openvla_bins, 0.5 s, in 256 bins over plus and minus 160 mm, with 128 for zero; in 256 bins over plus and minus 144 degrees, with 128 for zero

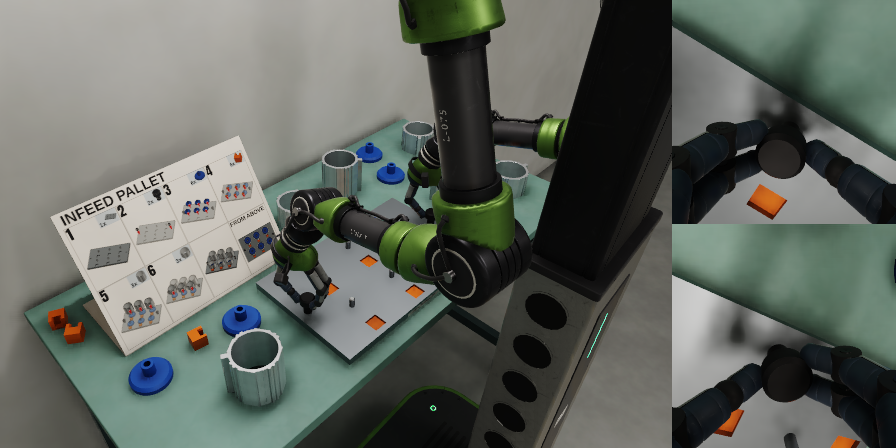R 231 -28 1324, 18 80 57, 95 0 -30, 23, tips 0 -21 144, 12 19 146, -12 19 146. L -60 150 1100, 16 82 55, -92 -8 39, 23, tips 0 21 144, 12 -19 146, -12 -20 146. Base. Camera 864, 0 -78 -62

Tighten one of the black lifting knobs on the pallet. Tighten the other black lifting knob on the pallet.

128 128 128 128 128 128 16 128 128 128 128 128 128 128 128 128 128 128 128 128 128 128 18 128 128 128 128 128 128 128 128 128 128 128 128
